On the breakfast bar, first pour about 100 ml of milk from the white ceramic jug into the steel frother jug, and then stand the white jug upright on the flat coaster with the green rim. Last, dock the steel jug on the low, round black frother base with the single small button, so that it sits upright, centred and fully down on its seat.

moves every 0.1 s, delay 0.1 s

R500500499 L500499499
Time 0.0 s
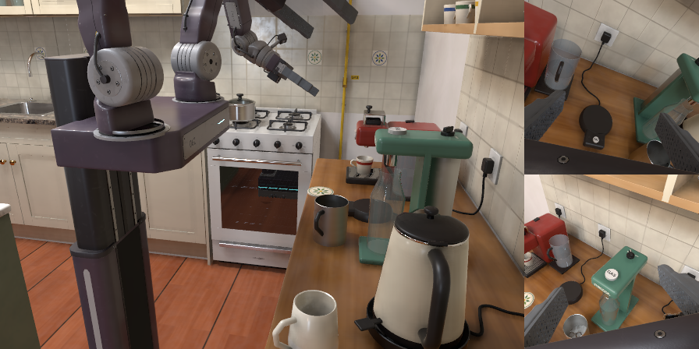C520 R530502453576555534552478418110e420454454 L538549562578550462471475408110e468458564

R499503497
R498507494500501501500
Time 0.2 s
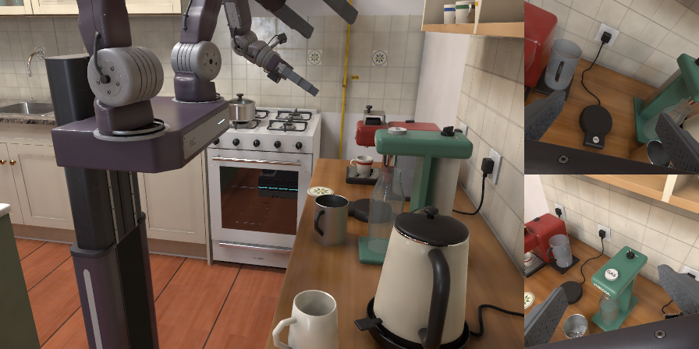C520 R530503453576555534552478418110e420454454 L538548562578550462471475408110e468458563

R496516487501502501500 L500500499
R493526479501504502500
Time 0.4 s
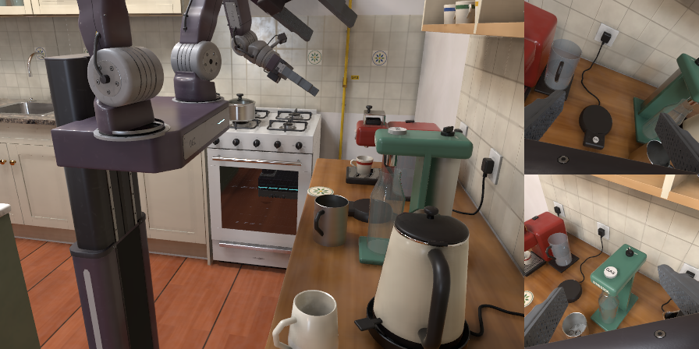C520 R529506451576555533551479417110e421453454 L538548562578550462471475408110e468458563

R491535473502505503500
R489542468502506504500
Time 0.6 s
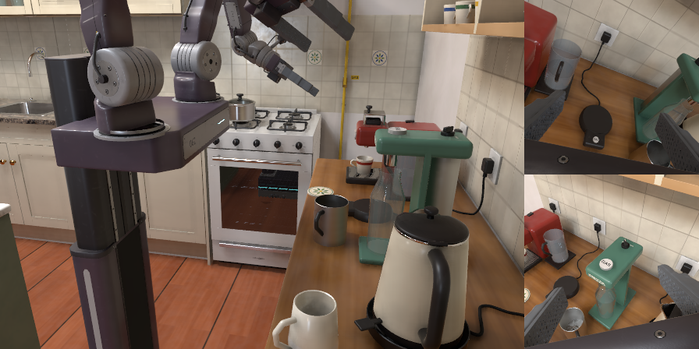C520 R527513445577556531549481415110e423453454 L538549562578550462471474408110e468458564

R488546465502506504500
R488547464501506504500
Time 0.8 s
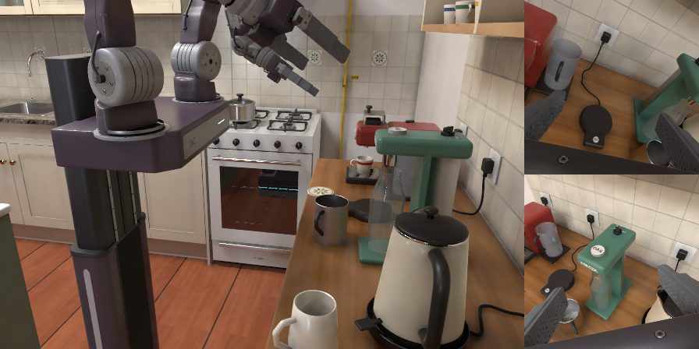C520 R524522438576557529546484413110e428452452 L537549562578550462471474408110e468458564

R488548464501507504500
R488548465501507504500
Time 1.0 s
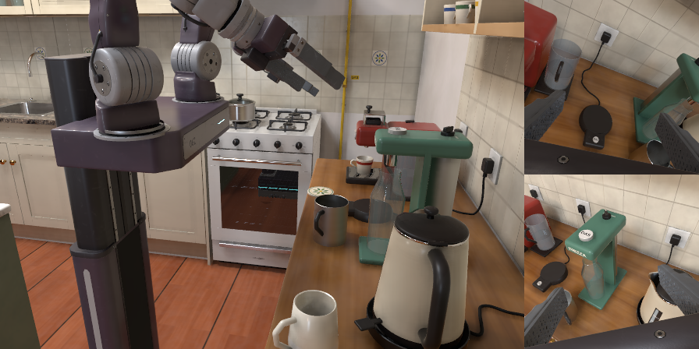C520 R522532431576559527542486411110e434452447 L538549562578550462471474408110e468458564

R487548465502507504500
R487547465502507505500
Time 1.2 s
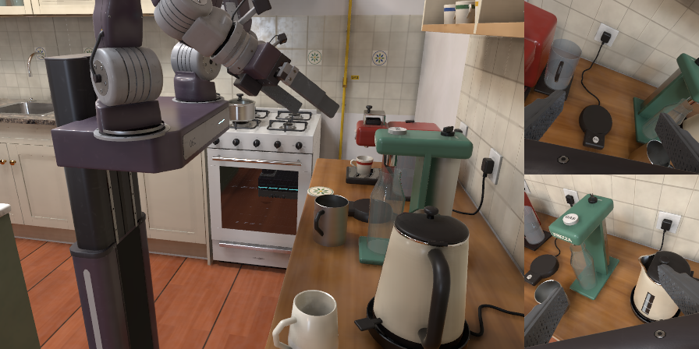C520 R519542424576560524538488408110e440453440 L538549562578550462471474408110e468458564

R487547465501507505500
R487547465501506504500
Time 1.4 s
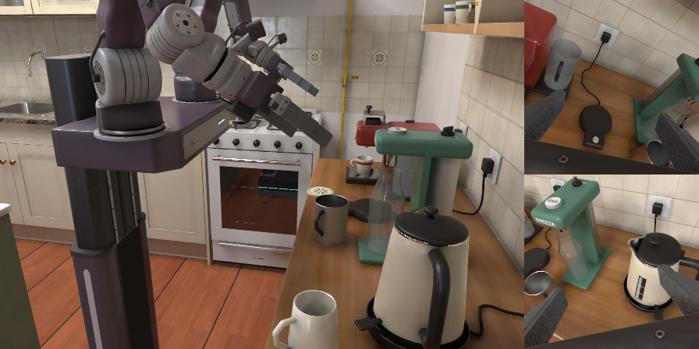C520 R516552417575562522534491407110e445456430 L538549562578550462471474408110e468458564

R487547465501506504500
R488547465501507505500
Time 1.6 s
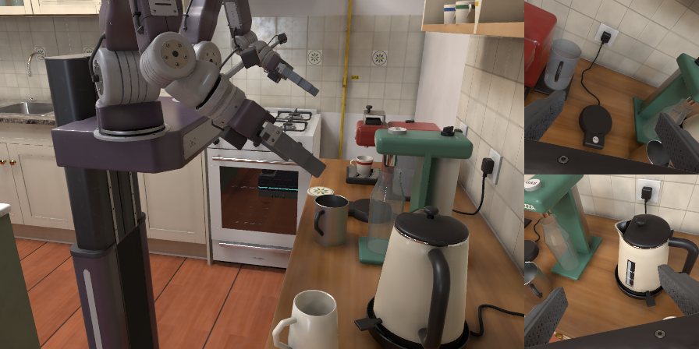C520 R513561410575563520531493405110e449461419 L538549562578550462471474408110e468458564

R488547465501507505500
R487547465501507504500
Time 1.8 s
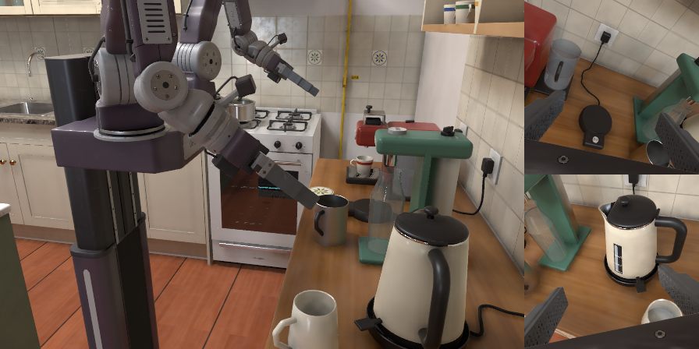C520 R511571402574565517527495404110e452467410 L538548562578550462471475408110e468458564

R487547465501507504500
R487547465501507505500
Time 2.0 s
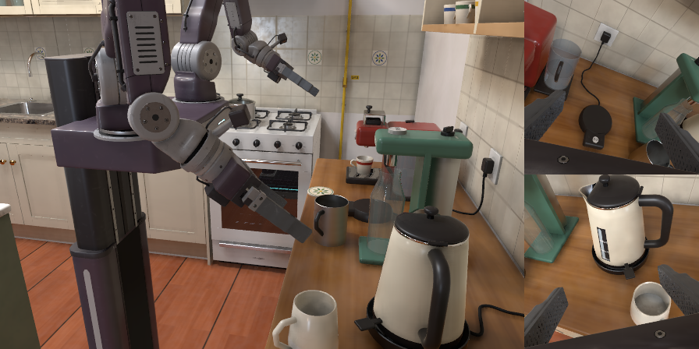C520 R508581395573567515522497403110e452474401 L538549562578550462471475408110e468458564

R488543467501506504500
R489538471501506504500
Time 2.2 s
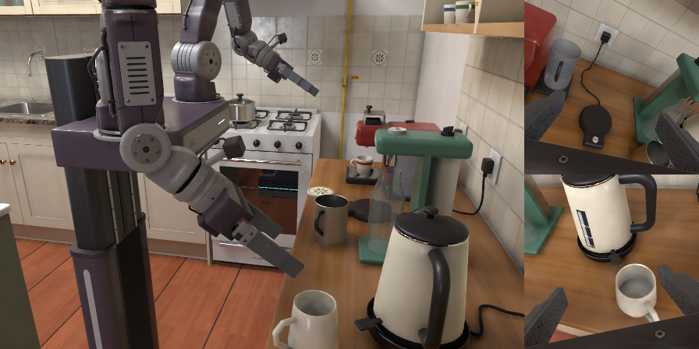C520 R506590388572568513518499402110e452482394 L538548562578550462471475408110e468458564

R492529478500505503500
R495519486500503502500
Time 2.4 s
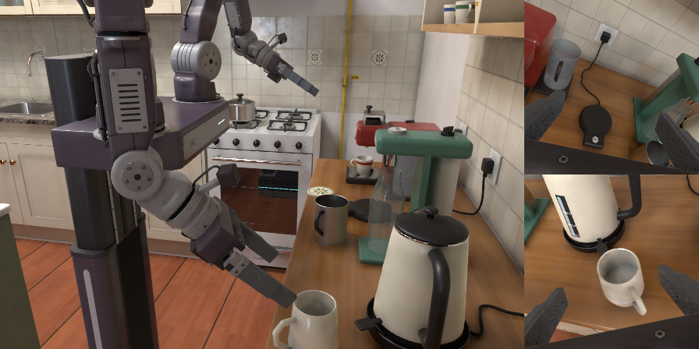C520 R504597384571570511515500401110e451487390 L538548561578550462471475408110e468458564

R497510493
hold
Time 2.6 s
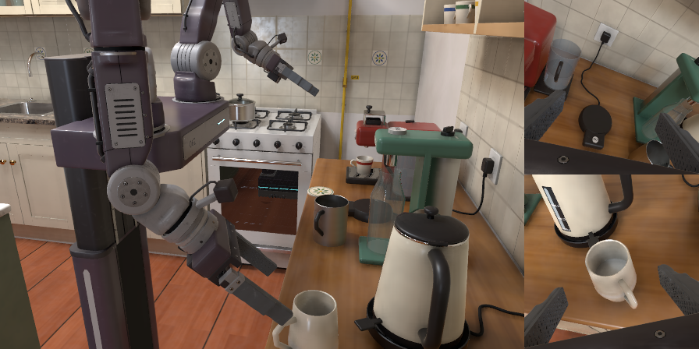C520 R503600382571570510514501401110e451490388 L538548562578550462471475408110e468458564

R500500500499501501500
R500499500
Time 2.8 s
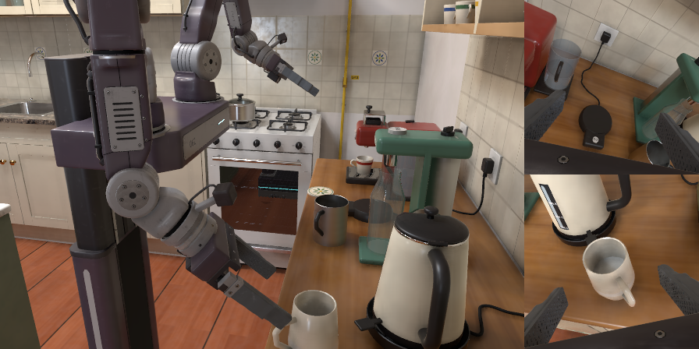C520 R503600382570571510514500401110e451490388 L538548562578550462471475408110e468458564

hold
hold
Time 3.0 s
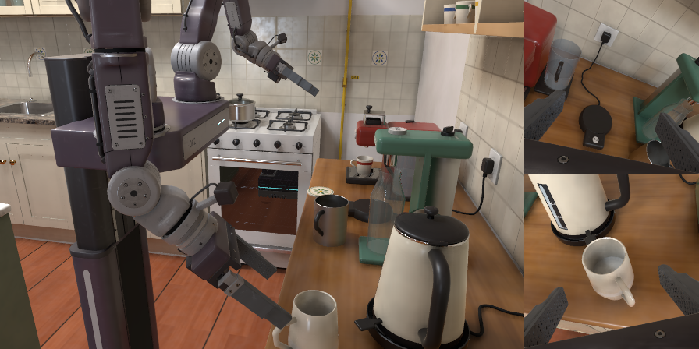C520 R503600382570571509513500401110e451489388 L538548562578550462471475408110e468458564

R500500500
R503504501
R507509502
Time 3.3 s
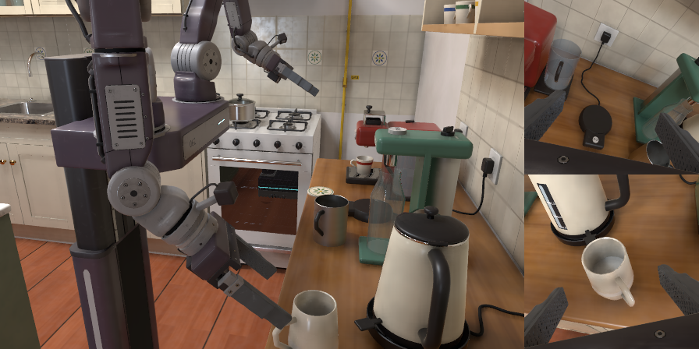C520 R503600382570571509513500401110e452490388 L538548562578550462471475408110e468458564

R513517504
R519524505
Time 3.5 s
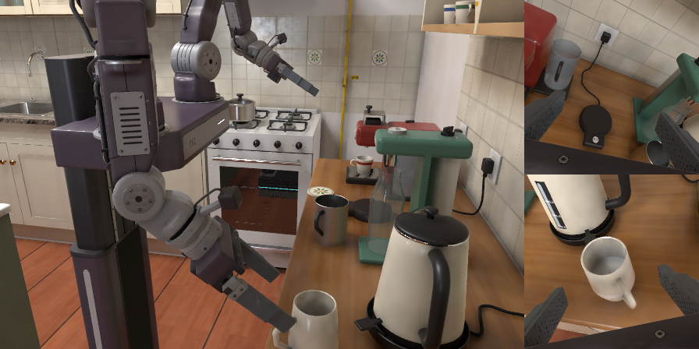C520 R506604382570571509513500401110e454493387 L537548562578550462471475408110e468458564

R523531506500500500500
R525534506
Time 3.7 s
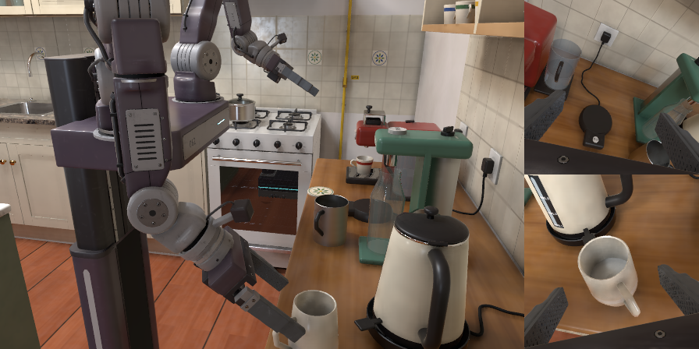C520 R511610383570571510514500401110e459499386 L538548562578550462471475408110e468458564

R522531506500500500500
R518524505
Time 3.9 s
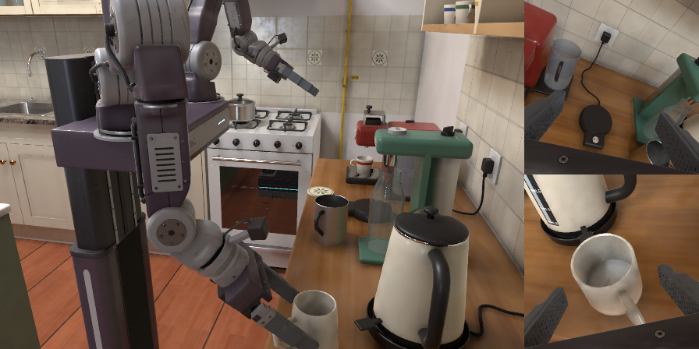C520 R516617384570571510514501401110e464506386 L538549562578550462471475408110e468458563

R512516503
R508510502
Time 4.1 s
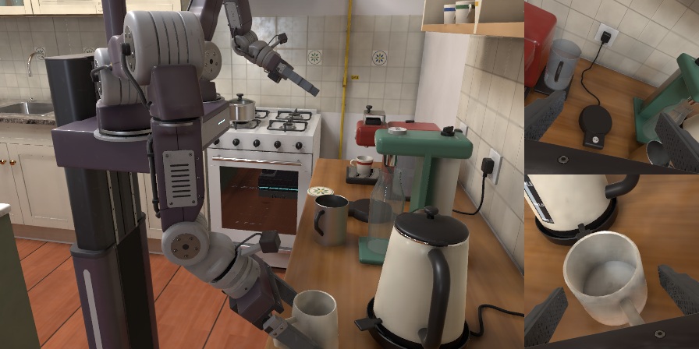C520 R519621385570571510514501401110e466510387 L538549562578550462471475408110e468458563

R503505501
hold
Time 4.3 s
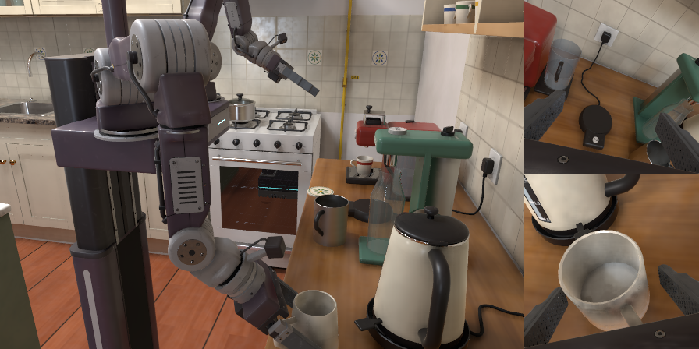C520 R520623385570571510514500401110e467511387 L538549562578550462471475408110e468458564

hold
R500499500500500500460
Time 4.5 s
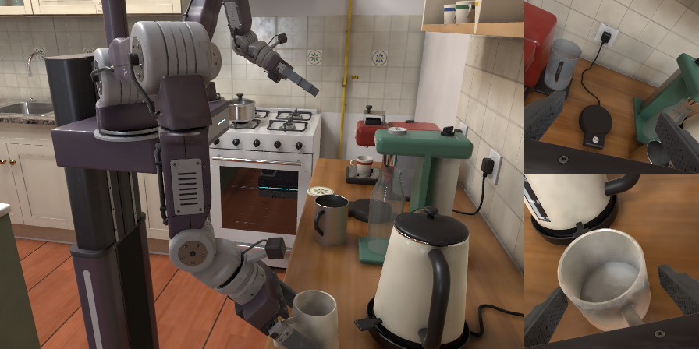C520 R520623385570571510514500401110e467512387 L538549562578550462471475408110e468458564

R500499500500500500460
R500499500500500500460
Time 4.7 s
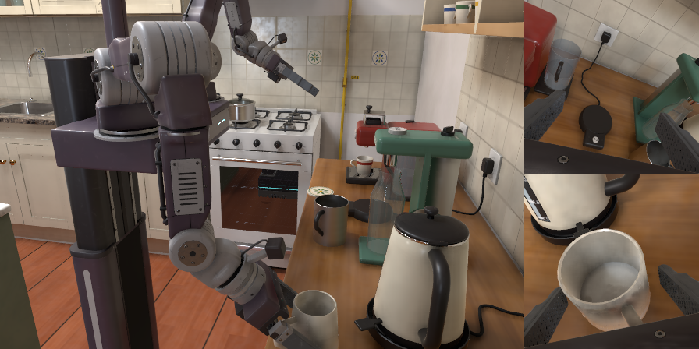C520 R520623385570571510514500401095e467512387 L538549562578550462471475408110e468458564

R499499500500500500460
R499499501500500500490
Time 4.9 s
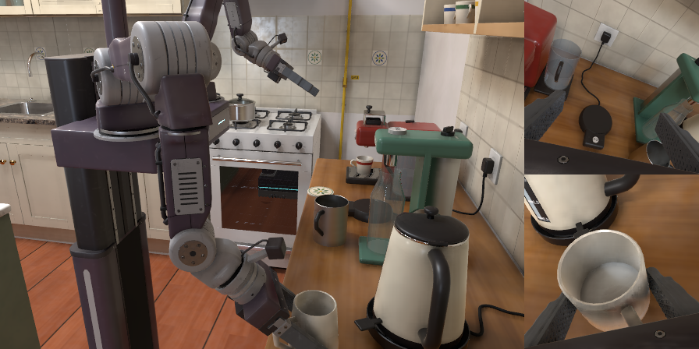C520 R520623385570571510514500401082e467511387 L538549562578550462471475408110e468458564

R499499501500500500490
R500498501500500500490
R500495501
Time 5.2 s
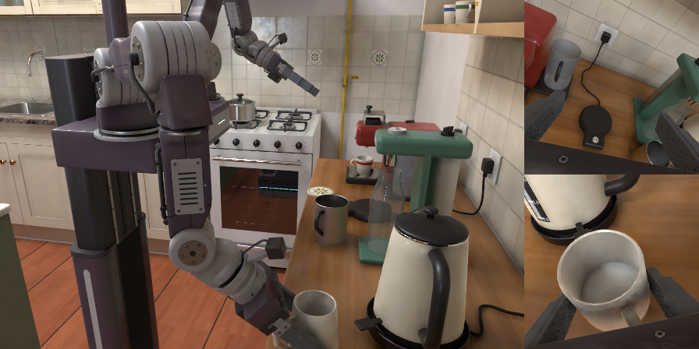C520 R520623385570571510514500401082e467511387 L538549562578550462471475408110e468458564

R499489501
R499481500
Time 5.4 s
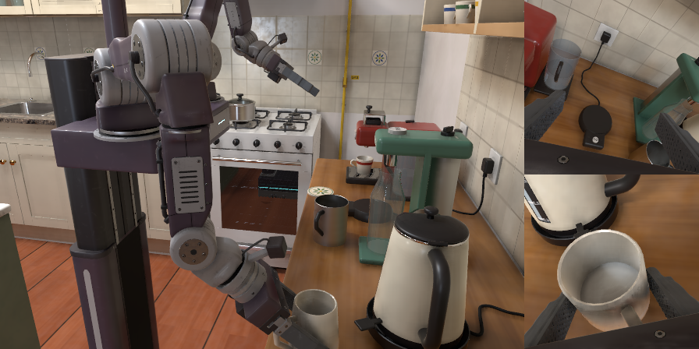C520 R520621385570571510514501401082e467510387 L538549561578550462471475408110e468458564

R499476500
R499477501
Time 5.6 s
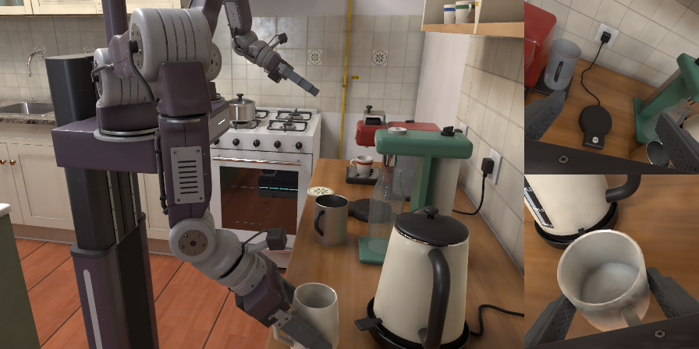C520 R520617385570571510514500401082e467505388 L538548561578550462471475408110e468458564

R499483501
hold
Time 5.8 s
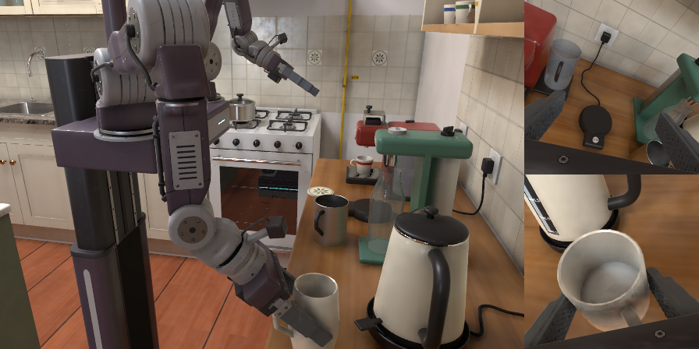C520 R520613385570571510514500401082e466502389 L538549562578550462471475408110e468458564

R499497500
hold
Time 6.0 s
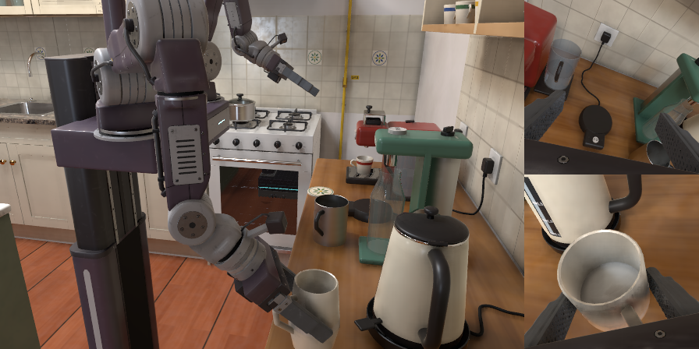C520 R520613385570571510514500401082e466502389 L538549562578550462471475408110e468458564

hold
hold
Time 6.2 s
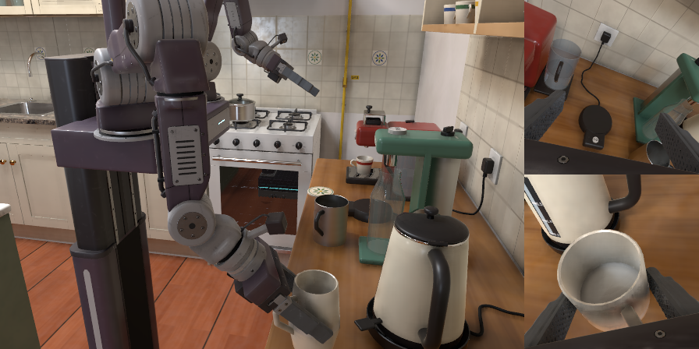C520 R520613385570571510514500401082e466502389 L538549562578550462471475408110e468458564

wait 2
R499497502
hold
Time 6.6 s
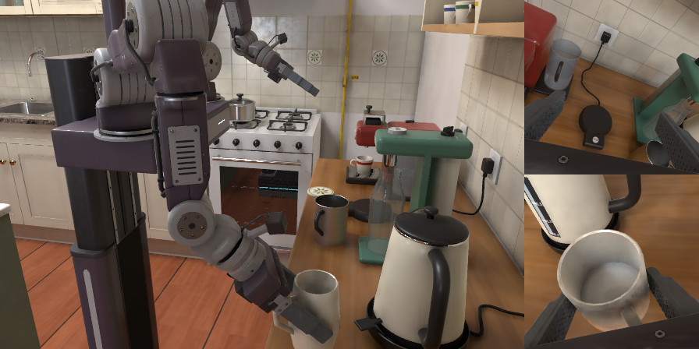C520 R520613385570571510514500401082e466502389 L538549562578550462471475408110e468458564

hold
hold
R498498505500499499500
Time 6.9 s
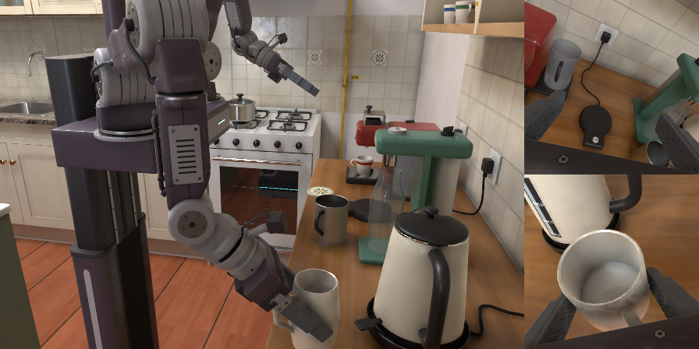C520 R520612385570571510514500401082e466501389 L538549562578550462471475408110e468458564

R496498512500497499500
R494498523500494500500
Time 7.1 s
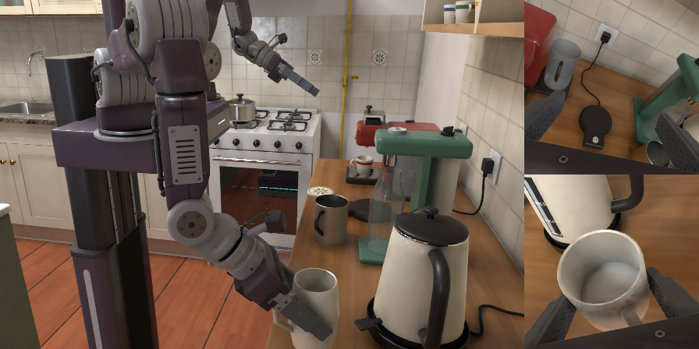C520 R519612388570571511515500401082e466501389 L538549561578550462471475408110e468458564

R492497534500492500500
R490497545500490500500
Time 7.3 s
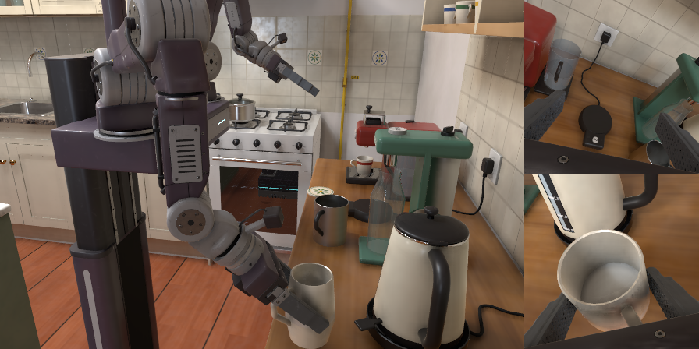C520 R518612394569571515521500402082e467501390 L538548561578550462471475408110e468458564

R489497552500487499500
R488498556500486499500
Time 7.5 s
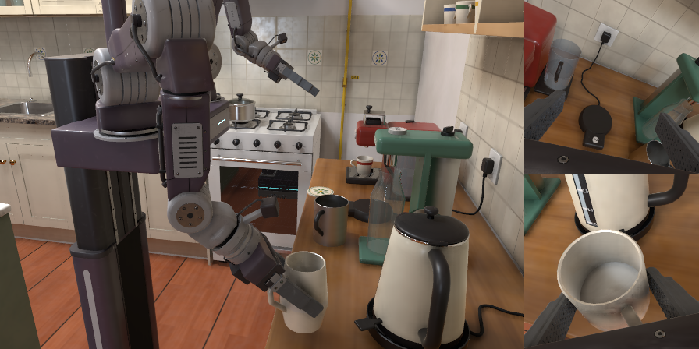C520 R516612405568571520529500404082e469500391 L538549562578550462471475408110e468458564

R488498556501486500500
R488498556501487500500
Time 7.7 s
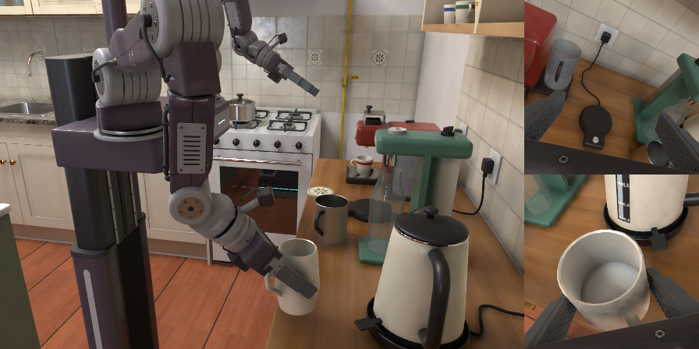C520 R514612416565571527538499408082e472500393 L538549562578550462471475408110e468458564

R488498556501487500500
R490498556502487501500
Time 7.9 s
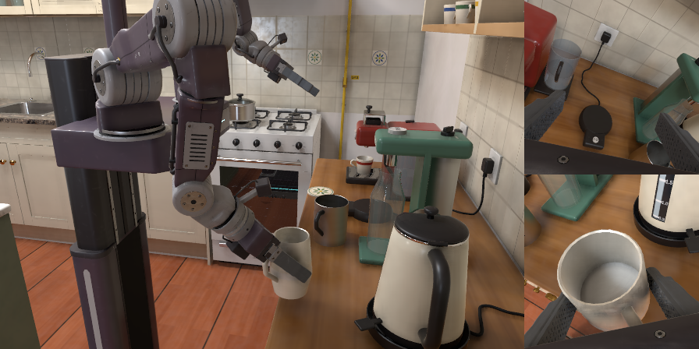C520 R512612428563571533546500411082e476501396 L538549562578550462471475408110e468458563

R492497556502488502500
R494497556503490503500
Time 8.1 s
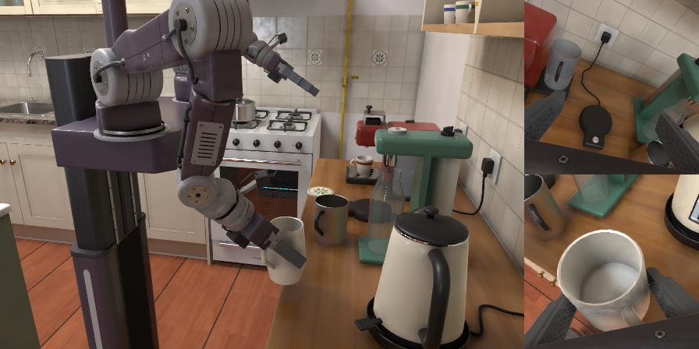C520 R510612439558571539554502416082e482502402 L538549562578550462471475408110e468458563

R497498557504491504500
R500498556505493505500
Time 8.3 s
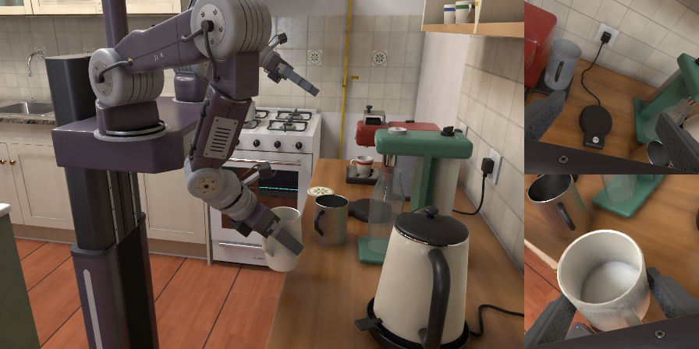C520 R510612451554572544559505420082e489502410 L538549562578550462471475408110e468458563

R503498555505495506500
R505497554505496508500
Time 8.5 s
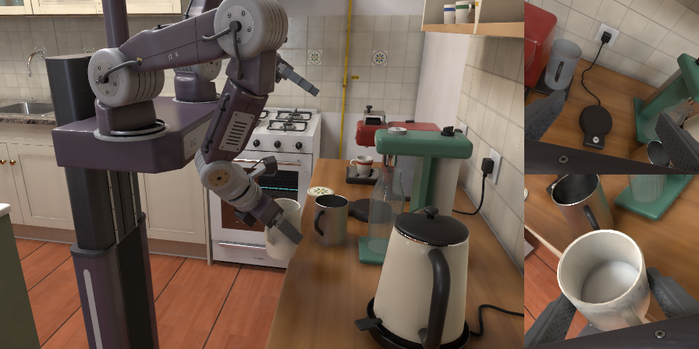C520 R511612463548573548562511422082e496502422 L538549562578550462471475408110e468458563

R507497553506497508500
R507497546505498507500
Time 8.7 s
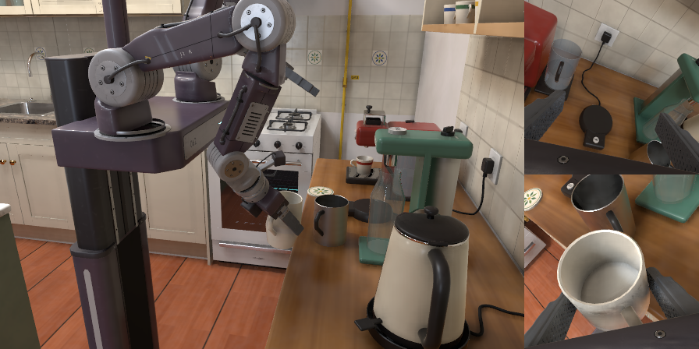C520 R513611474542574552563517424082e499500435 L538549562578550462471475408110e468458563

R506497538505499506500
R504497526504499504500
